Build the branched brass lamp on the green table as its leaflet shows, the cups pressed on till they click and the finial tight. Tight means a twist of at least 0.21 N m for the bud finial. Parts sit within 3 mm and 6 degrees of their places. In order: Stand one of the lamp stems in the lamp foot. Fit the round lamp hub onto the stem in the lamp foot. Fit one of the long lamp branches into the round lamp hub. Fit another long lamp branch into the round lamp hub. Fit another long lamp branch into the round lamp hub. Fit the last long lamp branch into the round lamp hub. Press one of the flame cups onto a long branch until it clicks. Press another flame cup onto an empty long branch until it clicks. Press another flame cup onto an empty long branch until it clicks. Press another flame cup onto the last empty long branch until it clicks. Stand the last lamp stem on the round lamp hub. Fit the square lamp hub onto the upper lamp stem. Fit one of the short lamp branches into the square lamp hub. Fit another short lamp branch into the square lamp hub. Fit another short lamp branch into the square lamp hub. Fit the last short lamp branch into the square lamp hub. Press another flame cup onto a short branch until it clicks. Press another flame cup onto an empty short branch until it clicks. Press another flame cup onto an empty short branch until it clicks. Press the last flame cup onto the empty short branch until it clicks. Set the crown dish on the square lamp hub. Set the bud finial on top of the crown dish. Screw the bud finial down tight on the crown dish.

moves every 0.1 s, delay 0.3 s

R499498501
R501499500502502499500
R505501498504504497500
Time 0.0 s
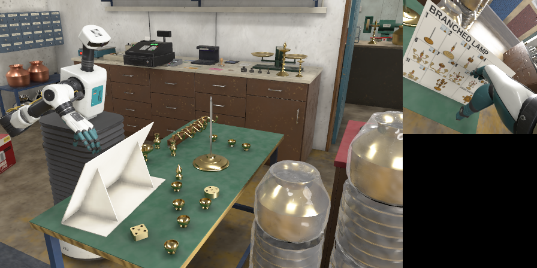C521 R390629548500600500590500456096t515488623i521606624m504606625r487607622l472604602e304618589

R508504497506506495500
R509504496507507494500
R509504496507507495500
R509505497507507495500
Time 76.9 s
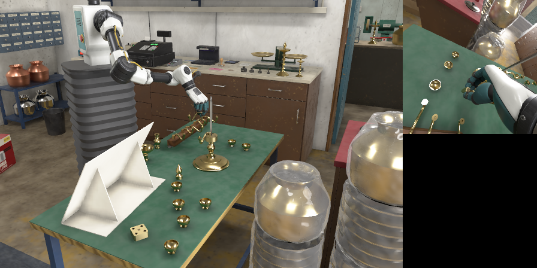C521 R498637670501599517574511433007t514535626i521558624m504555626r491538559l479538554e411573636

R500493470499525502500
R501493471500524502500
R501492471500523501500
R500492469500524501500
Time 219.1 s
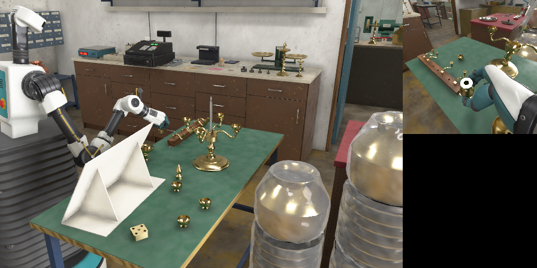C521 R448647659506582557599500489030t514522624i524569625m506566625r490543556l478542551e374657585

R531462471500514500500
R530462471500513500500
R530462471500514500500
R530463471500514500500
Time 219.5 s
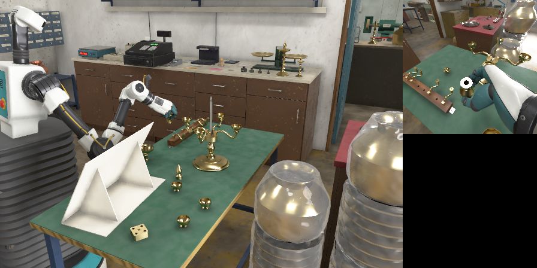C521 R462628647518582555594501467030t515522624i524569625m506566625r490543556l478542551e393643579

R529464472500513500500
R529463471500513499500
R529463472500514499500
R528465473501513499500
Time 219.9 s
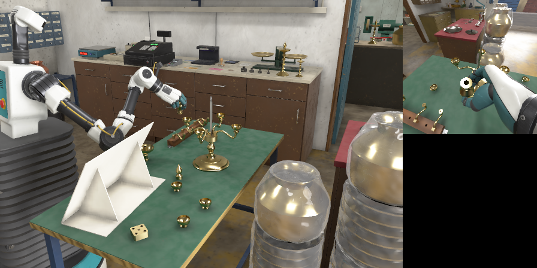C521 R474615637527582550587501451030t515522624i524569625m506566625r490543556l478542551e402633579

R527465474501513500500
R528464473500514500500
R528466474500513499500
R527471476500512499500
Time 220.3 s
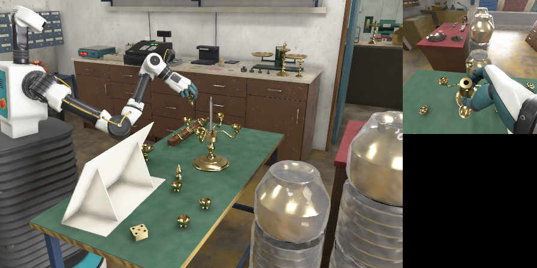C521 R490598624537582544575502434030t515522624i524569625m506566625r490543556l478542551e411619589

R521483480500510499500
R512499487500507499500
R504507493
R500505497
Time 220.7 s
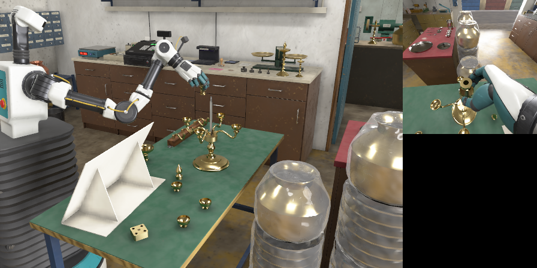C521 R502586614543582538563503422030t515522624i524569625m506566625r490543556l478542551e415609597

R498500498500501499500
hold
hold
R498498509500500499500
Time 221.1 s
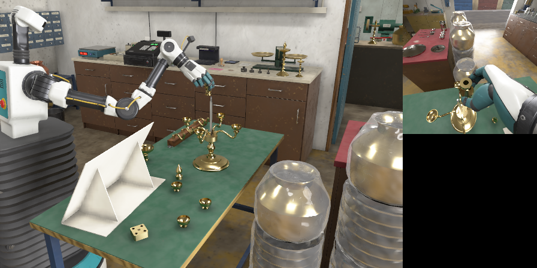C521 R506586611545582535558502419030t515522624i524569625m506566625r490543556l478542551e416607597

R500498518500500498500
R502503519500500498500
R503511512500500498500
R503513503
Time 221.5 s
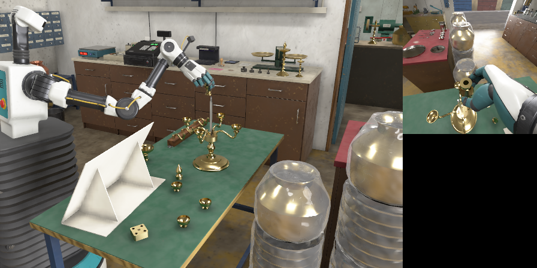C521 R506586612546582534558501418030t515522624i524569625m506566625r490543556l478542551e416607599

R501511498
R499510496
R497513498
R497522498
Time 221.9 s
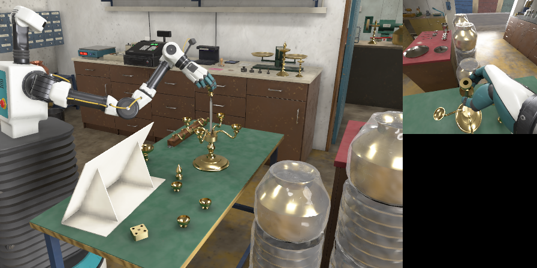C521 R508590619548581534558500419030t515522624i524569625m506566625r490543556l478542551e414609603

R497532498
R498540497
R498542497
R497544498
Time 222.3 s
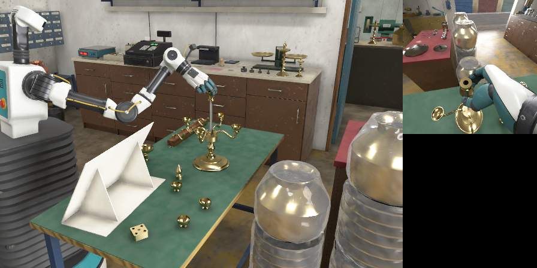C521 R509596619548581534558500419030t515522624i524569625m506566625r490543556l478542551e413613600

R497543498
R498540497
R498535497
R497526497
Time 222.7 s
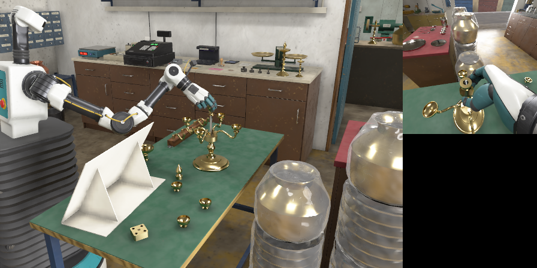C521 R509615619548581534558500419030t515522624i524569625m506566625r490543556l478542551e409624593

R497517498
R498512498
R497512497
R497511497
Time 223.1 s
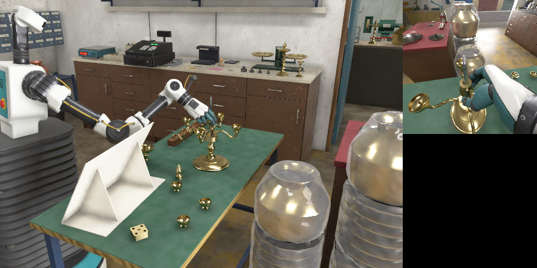C521 R509630618548581534558500419030t515522624i524569625m506566625r490543556l478542551e405630588

R498510498
R498505498
Rt501515497m500496499
hold
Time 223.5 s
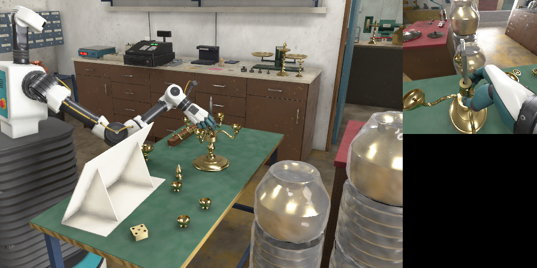C521 R509636618548581534558500419030t515522624i524569625m506566625r490543556l478542551e403633587

hold
R498501498t500507499i500496499m500498499
Rt500499500i500499500m500499500
Rt500497500i500502500m500502500
Rt500496500i500504500m500504500
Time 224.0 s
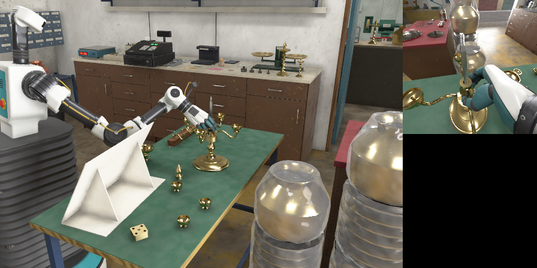C521 R509637618548581534558500419030t516523624i524570625m506566625r490543556l478542551e403633587

Rt500490500i500511500m500515500r500499502l500499501
Rt500489500i500512500m500516500r501496503l501497503
Rt500492500r500499505l500499504
Rr500499504l501499503
Rr500500507l500501504
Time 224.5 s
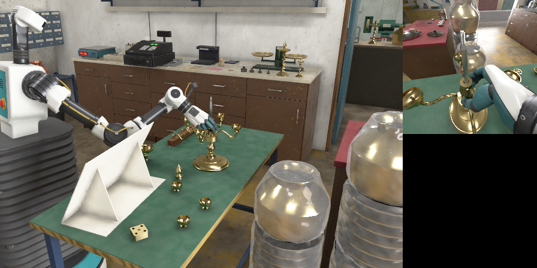C521 R509638619548581534558500419045t516516624i524577625m506575625r490543556l478541551e403633587

Rt499500500r500499505l501499505
Rr500500504
Rr500500502
hold
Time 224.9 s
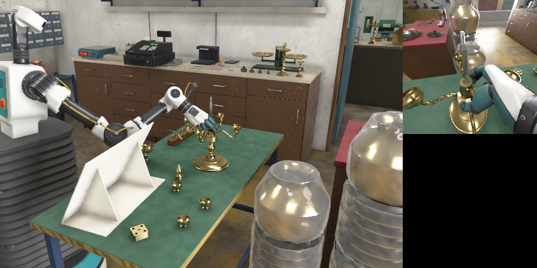C521 R509638619548581534558500419058t516510624i524583625m506583625r490541562l478540555e403633587

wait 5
R492490494t500492500i500508500m500508500
R486481490
R483475487
R481475489500500500500
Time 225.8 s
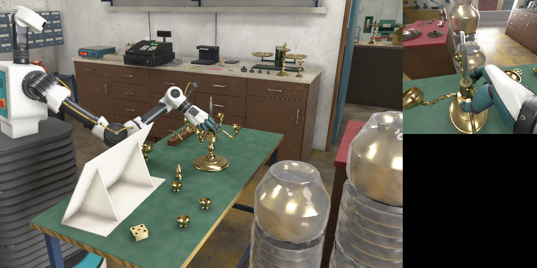C521 R509638618548581534558500419058t515510624i524583625m506583625r490540566l479539559e403633587

R473476501500497500500
R465478516500493500500
R460482531500492500500
R461486541500491501500
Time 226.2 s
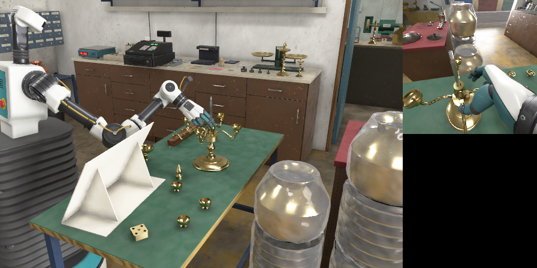C521 R502627615548581534559499419074t515502624i524591625m506591625r490540566l479539559e403632579

R469486549500491501500
R479485554500491500500
R489484556501491500500
R497484556501491500500
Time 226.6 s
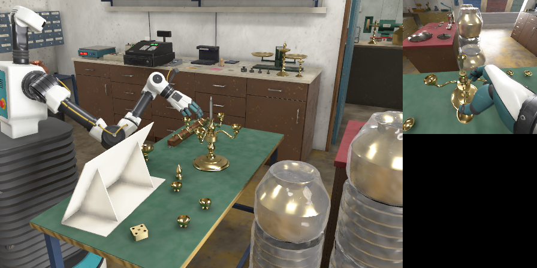C521 R486620630543581540568499427074t515502624i524591625m506591625r490540566l479539559e400637593

R502484553500491500500
R504486547500492500500
R505488535500494499500
R504491524500496499500
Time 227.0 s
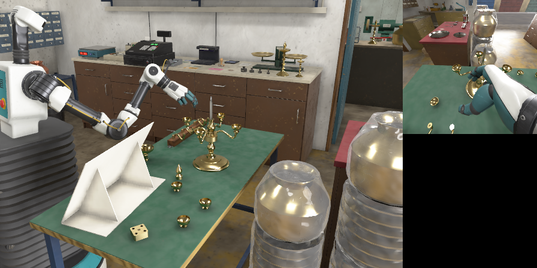C521 R483614652538581545576500435074t515502624i524591625m506591625r490540566l479539559e398634614

R501495511
hold
R498500499
hold
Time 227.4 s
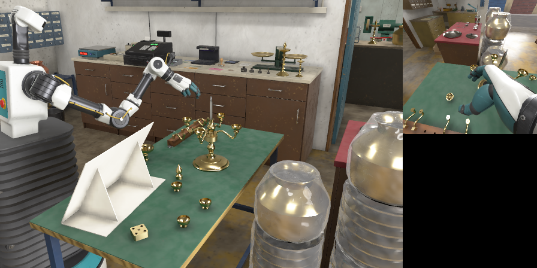C521 R486609669533581548582499443074t515502624i524591625m506591625r490540566l479539559e396626628

B499500500
B493498497
B482494493
R497497495501500500500 B468490488
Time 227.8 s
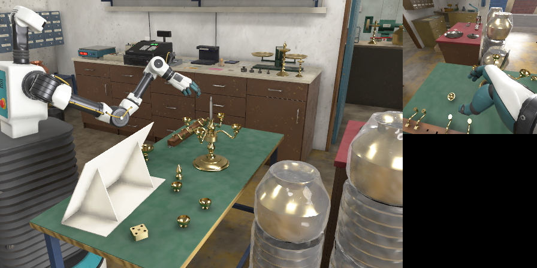C521 R486610669534581548582499443074t515502624i524591625m506591625r490540566l479539559e396626628

B456486484
B448483481
B440480482
B439481480
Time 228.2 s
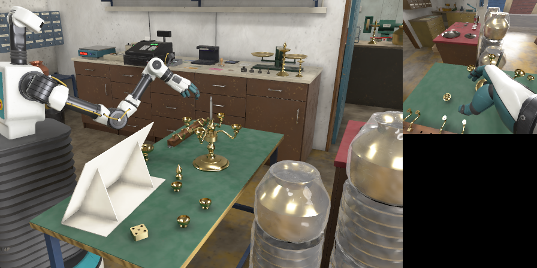C521 R484610660534581547581500441074t515502624i524591625m506591625r490540566l479539559e394626619

B444484479
B451486480
B460488484
B471490488
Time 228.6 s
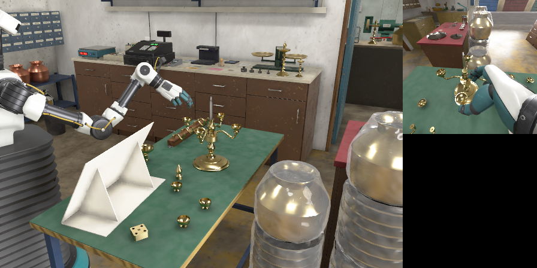C521 R475609623537581546577500437074t515502624i524591625m506591625r490540566l479539559e382625593

B484494493
B494497497
B496495498
B492489495
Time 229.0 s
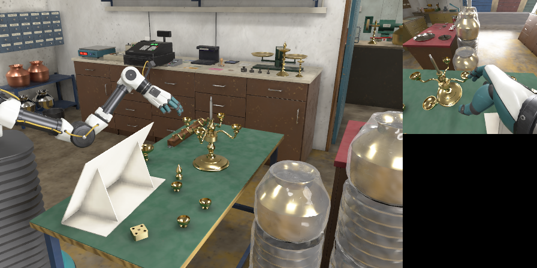C521 R468609598539581544574500433074t515502624i524591625m506591625r490540566l479539559e373625573

B486482492
B481475489
B477470487
B474467486
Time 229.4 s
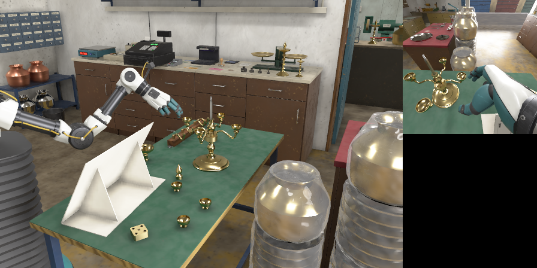C521 R468610594540581543574500432074t515502624i524591625m506591625r490540566l479539559e372625567

B472465485
B471464484
B472464484
B472464484
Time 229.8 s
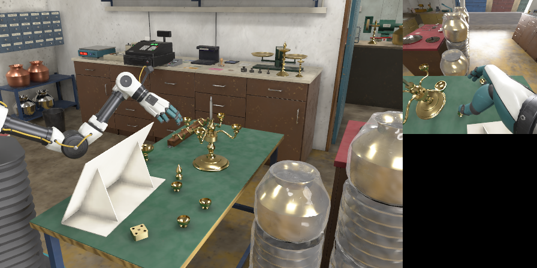C521 R469609568541581542571500429074t515502624i524591625m506591625r490540566l479539559e373625547

B474467485
B478471487
B481476489
B486482492
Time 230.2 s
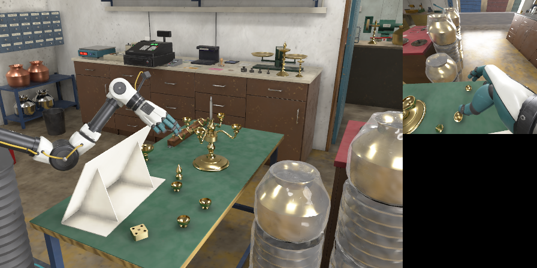C521 R470609535544581539567500426074t515502624i524591625m506591625r490540566l479539559e372625517

B491489495
hold
hold
hold
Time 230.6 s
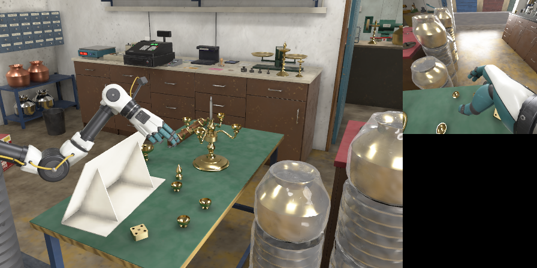C521 R469609519545581538565500424074t515502624i524591625m506591625r490540566l479539559e371625506

hold
hold
hold
hold
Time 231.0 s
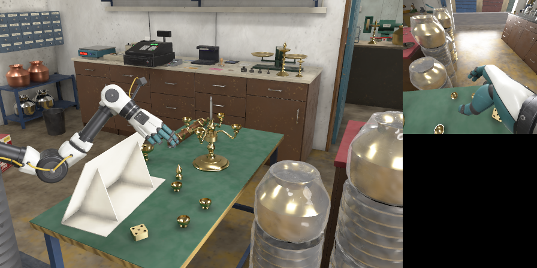C521 R469609518545581538565500424074t515502624i524591625m506591625r490540566l479539559e371625505

hold
R494500510500496500500
R490500519500491500500
R481500524499487500500
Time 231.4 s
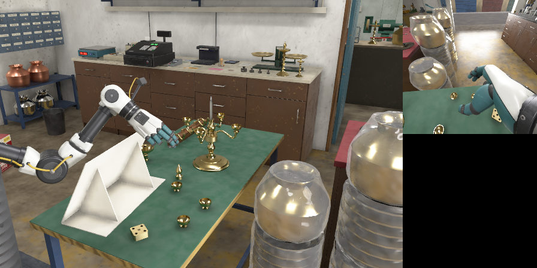C521 R469609517545581538565500424074t515502624i524591625m506591625r490540566l479539559e371625504

R473499520499484500500
R471499500500482500500
R474501477500483501500
R479505465499484501500
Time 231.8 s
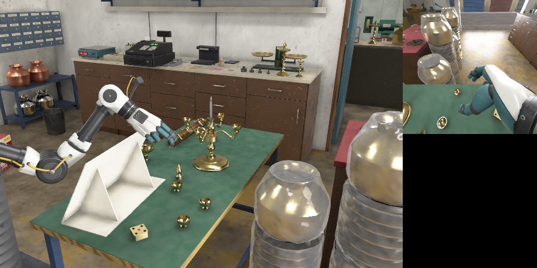C521 R465609523540581542573500431074t515502624i524591625m506591625r490540566l479539559e370627506

R484509465499484500500
R487515467499483500500
R489521469499483500500
R492525472500484501500
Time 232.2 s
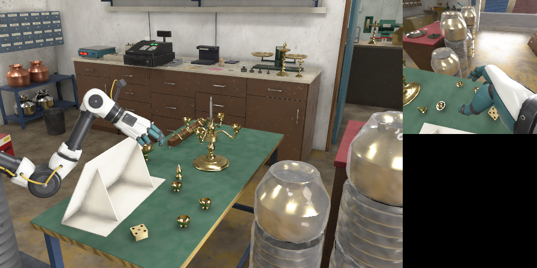C521 R455610517528582550587500451074t515502624i524591625m506591625r490540566l479539559e369634491

R495528474500484501500
R497530476500484500500
R498532477499485500500
R500533477499485500500
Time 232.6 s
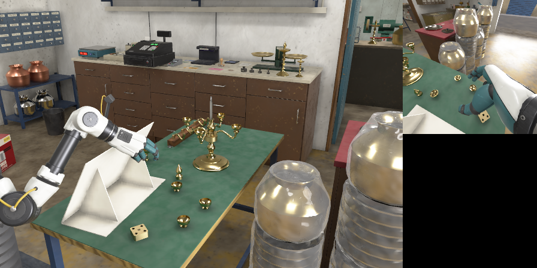C521 R450621503514582555597500476074t515502624i524591625m506591625r490540566l479539559e363631445

R501535477500484500500
R501535477500484500500
R501535477499485500500
R501533480499486499500
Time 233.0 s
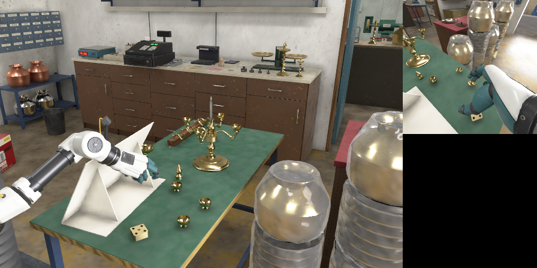C521 R449635494500583556600500500074t515502624i524591625m506591625r490540566l479539559e356617424

R500531483500487499500
R500531485500487499500
R499533485499486499500
R498533489499486499500
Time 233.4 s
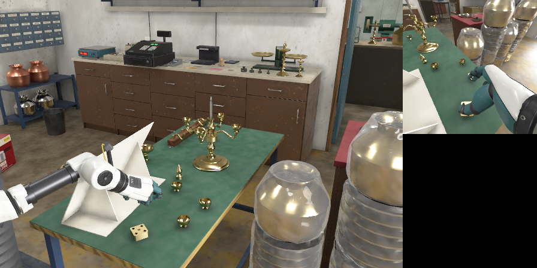C521 R450650486487583554597500522074t515502624i524591625m506591625r490540566l479539559e355617423

R496530494499487499500
R494524500499491499500
R494517503499495499500
R495508502499498500500
